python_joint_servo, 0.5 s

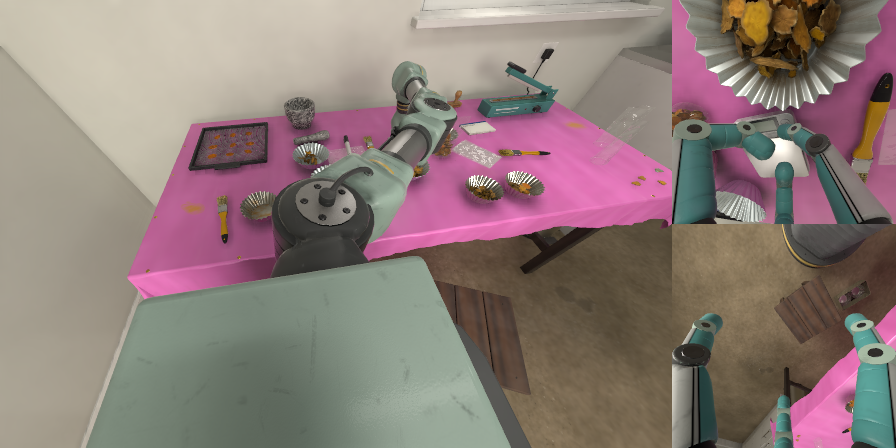R joints 113 8 -97 75 -105 114 118, 522 4 257, 0 0 -100, 0 100 0, 142, tips 0 -82 147, 71 41 147, -71 41 147. L joints 81 41 90 41 77 103 86, 406 759 39, 17 3 -99, -93 -34 -17, 10, tips 0 0 146, 16 -9 108, -17 -9 109. Torso joints 254. Camera 39 77 532, 10 60 -79, 99 -17 0
right.servo_j([1.974, 0.146, -1.686, 1.305, -1.830, 1.986, 2.063])
right.gripper.move(0.142)
right.move_thumb(0.000, -0.082, 0.147)
right.move_index(0.071, 0.041, 0.147)
right.move_middle(-0.071, 0.041, 0.147)
left.servo_j([1.408, 0.716, 1.577, 0.707, 1.336, 1.793, 1.496])
left.gripper.move(0.010)
left.move_thumb(0.000, 0.000, 0.146)
left.move_index(0.016, -0.009, 0.108)
left.move_middle(-0.017, -0.009, 0.109)
torso.move(0.254)

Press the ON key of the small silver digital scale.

right.servo_j([1.973, 0.143, -1.688, 1.301, -1.830, 1.987, 2.060])
left.servo_j([1.374, 0.722, 1.599, 0.683, 1.368, 1.760, 1.522])
left.move_thumb(0.000, 0.000, 0.147)
left.move_index(0.017, -0.010, 0.109)
left.move_middle(-0.017, -0.009, 0.108)
